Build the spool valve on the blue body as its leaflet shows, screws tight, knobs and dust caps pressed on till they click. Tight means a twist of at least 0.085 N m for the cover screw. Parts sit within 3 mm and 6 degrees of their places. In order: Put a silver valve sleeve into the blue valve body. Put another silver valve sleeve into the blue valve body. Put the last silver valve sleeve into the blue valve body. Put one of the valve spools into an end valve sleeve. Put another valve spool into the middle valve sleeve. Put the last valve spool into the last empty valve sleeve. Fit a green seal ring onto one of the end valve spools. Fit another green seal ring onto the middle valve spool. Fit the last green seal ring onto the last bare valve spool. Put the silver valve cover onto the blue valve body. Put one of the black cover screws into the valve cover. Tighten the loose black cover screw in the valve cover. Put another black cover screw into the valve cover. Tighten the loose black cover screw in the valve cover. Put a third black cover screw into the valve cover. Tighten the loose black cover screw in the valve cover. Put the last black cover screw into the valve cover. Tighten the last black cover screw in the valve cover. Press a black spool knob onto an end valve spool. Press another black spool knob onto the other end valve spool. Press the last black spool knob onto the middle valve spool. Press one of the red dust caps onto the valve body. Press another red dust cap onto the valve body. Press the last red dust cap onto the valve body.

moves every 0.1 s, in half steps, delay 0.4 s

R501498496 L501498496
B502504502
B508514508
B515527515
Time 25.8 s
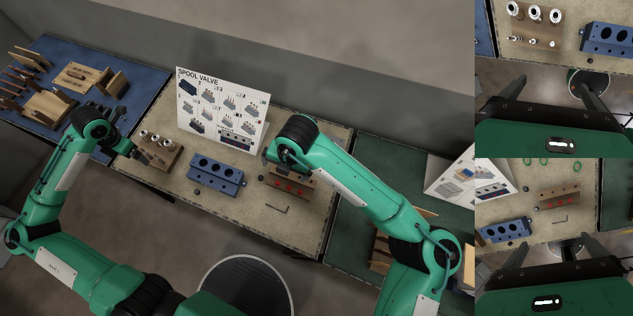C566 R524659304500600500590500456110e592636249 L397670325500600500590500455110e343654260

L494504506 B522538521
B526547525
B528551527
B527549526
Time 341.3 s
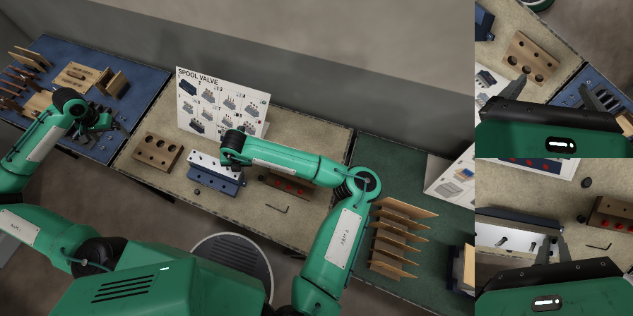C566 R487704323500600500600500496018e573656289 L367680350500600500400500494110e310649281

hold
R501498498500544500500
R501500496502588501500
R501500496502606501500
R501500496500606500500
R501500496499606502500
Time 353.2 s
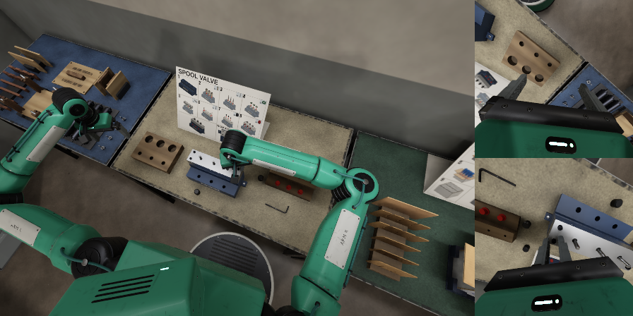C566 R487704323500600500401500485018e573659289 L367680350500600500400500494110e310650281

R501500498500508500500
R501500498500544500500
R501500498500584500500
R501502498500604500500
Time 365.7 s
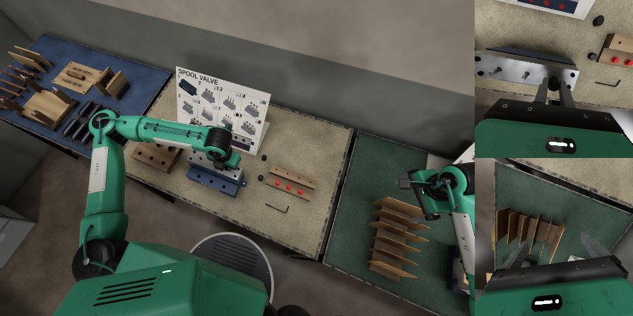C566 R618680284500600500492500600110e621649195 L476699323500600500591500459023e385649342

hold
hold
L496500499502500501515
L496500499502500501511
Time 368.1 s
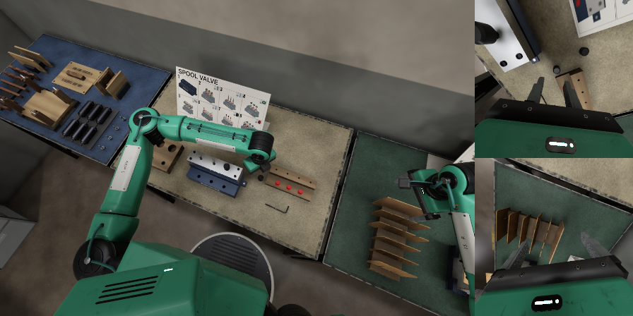C566 R619680285500600500492500600110e621649195 L509710323499600500577501564040e418652342

L496520499e503506499
L496512499
hold
hold
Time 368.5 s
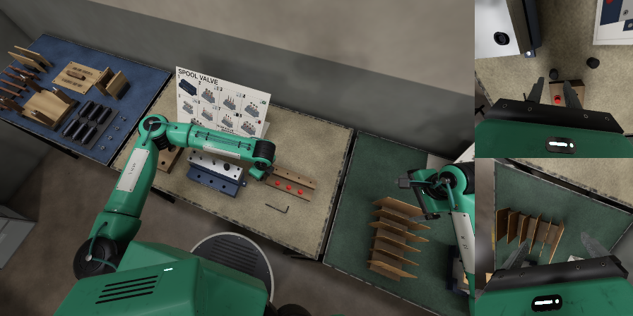C566 R618680285500600500492500600110e621649195 L510723323500600500563500578040e419660341

hold
hold
L496512499
L496524499500498500500
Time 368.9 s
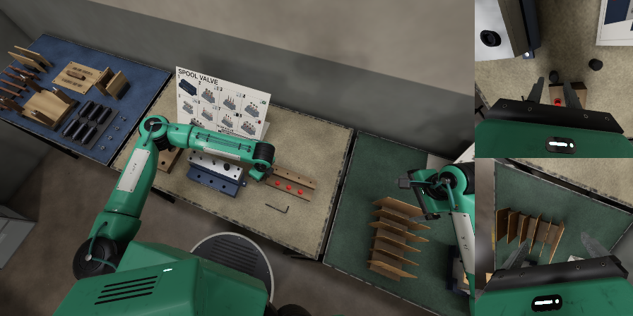C566 R618680285500600500492500600110e621649195 L510724323500600500563500577040e419660341

L498532499
L498532499
L496526499
L498516499
L498508499
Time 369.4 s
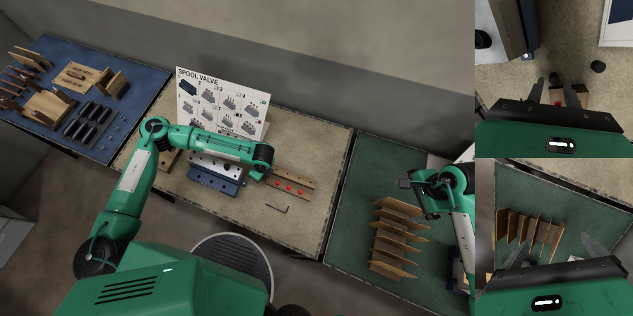C566 R618680285500600500492500600110e621649195 L510729323500600500563500578040e419662341

hold
hold
L498498499500500500460
hold
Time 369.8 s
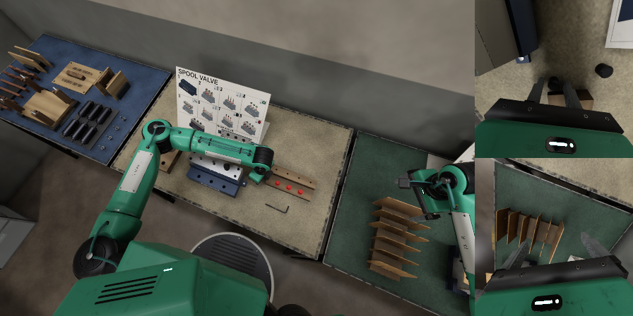C566 R618680285500600500492500600110e621649195 L510733323500600500563500578040e419665341

hold
hold
hold
L497488497
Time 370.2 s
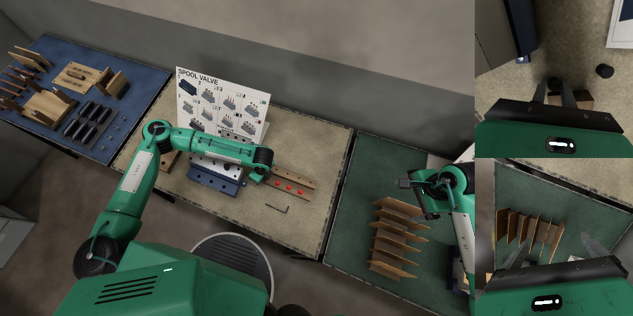C566 R618680285500600500492500600110e621649195 L510733323500600500563500578023e419665341

L496478499
L498468499
L498466499
L498474499
L496484499
hold
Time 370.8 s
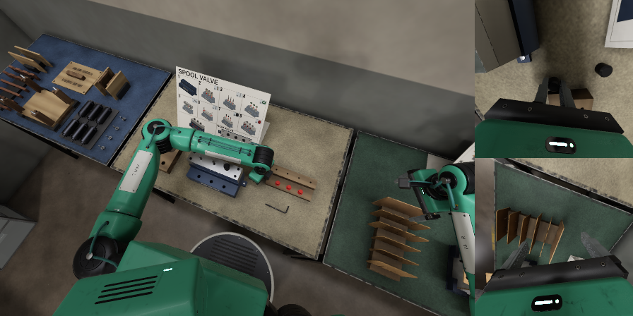C566 R618680285500600500492500600110e621649195 L510731323500600500563500578023e419663341

hold
hold
L498478506500502500500e499484502
L493456514500508500500e497470503
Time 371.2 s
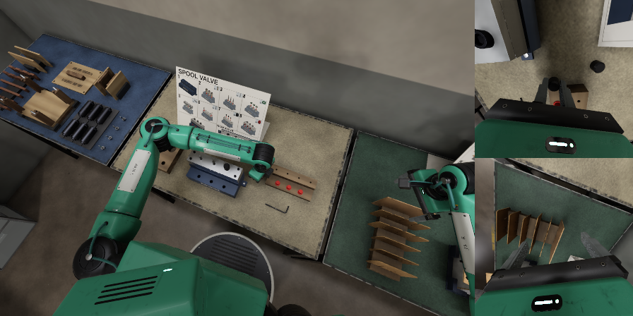C566 R619680285500600500492500600110e621649195 L510726323500600500563500578023e419662341

L483434524501522498500
L468420529500536500500
L452414532500546500500
L442418532500552500500
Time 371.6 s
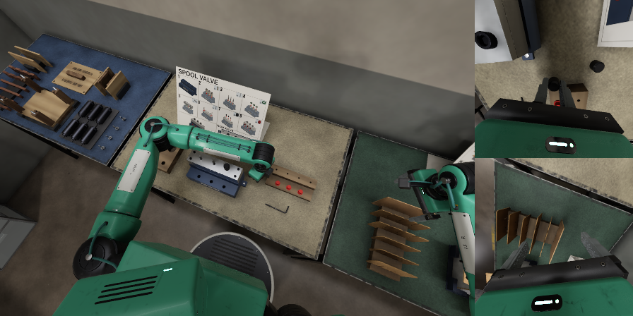C566 R619680285500600500492500600110e621649195 L510723324500600500564500577023e418658342

L430428528500554500500
L422434527501554503500e428462499
L415444522502554501500
L408452518500554500500
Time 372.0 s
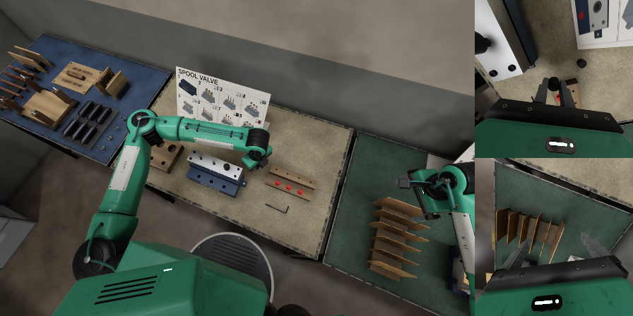C566 R618680285500600500492500600110e621649195 L502707330501600500583500556023e408650343

L402460513499554502500
L399466510499554502500
L397474503499556502500
L396482499499554502500
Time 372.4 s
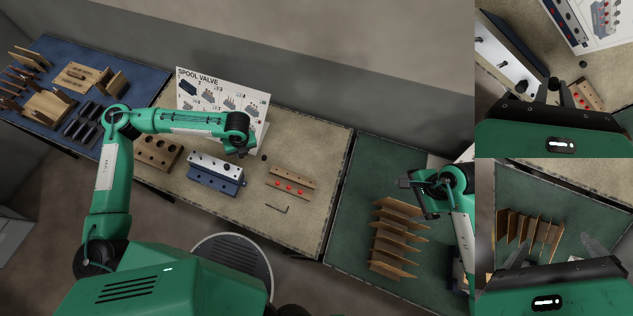C566 R619680285500600500492500600110e621649195 L486694336501600501598499519023e390644342

L402492494499544502500e412500468
L415504493500530500500
L443518492500518500500
L468528495
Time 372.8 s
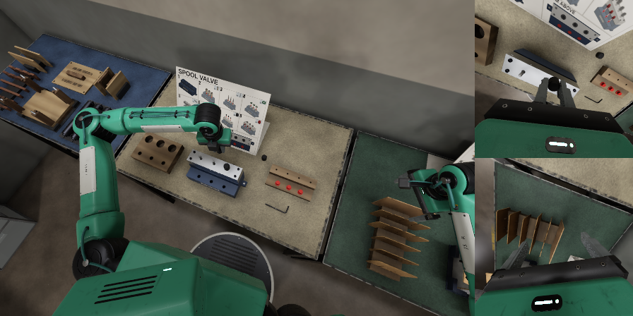C566 R618680285500600500492500600110e621649195 L464687337501600501598500479023e369644337

L486526497499502502500
L496518499
L499510497
L499506497
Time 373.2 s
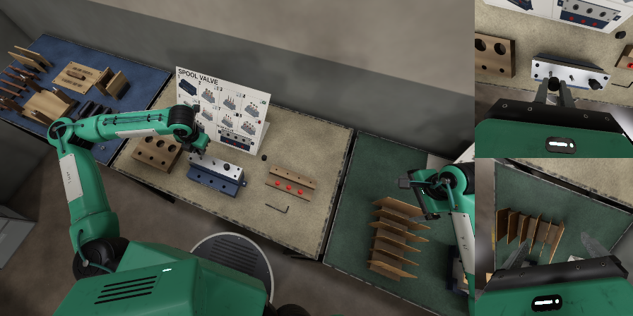C566 R618679285500600500492500600110e621650195 L449689336501600500591500459023e356646332

hold
hold
hold
L499502497
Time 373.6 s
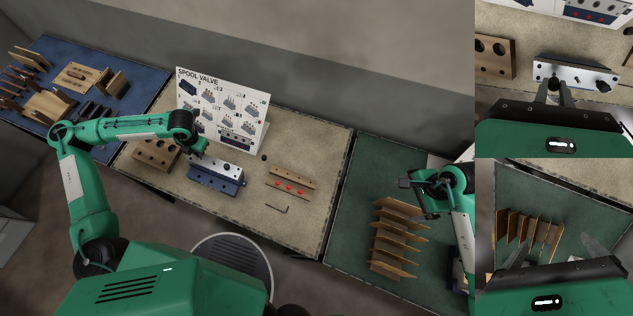C566 R618680285500600500492500600110e621650195 L449693336500600500591500459023e356647332

L499506497
L498510499
L498512499
L498514499
L499514497
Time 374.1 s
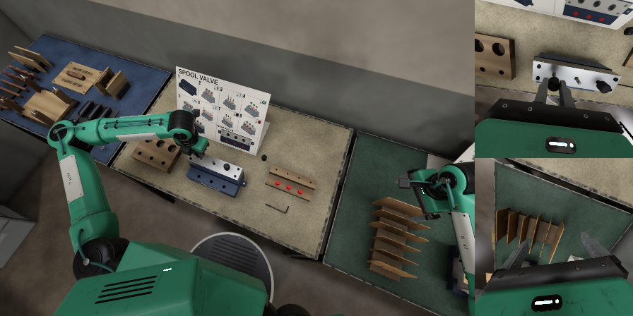C566 R618680285500600500492500600110e621650195 L449694336500600500591500459023e356647332

L499514497
L498514499
L498514499
L498512499
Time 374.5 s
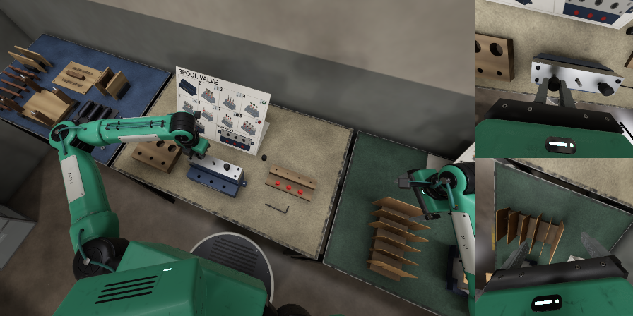C566 R618680285500600500492500600110e621650195 L449697336500600500591500459023e356649332

L498512499
hold
L496506499
L496500499
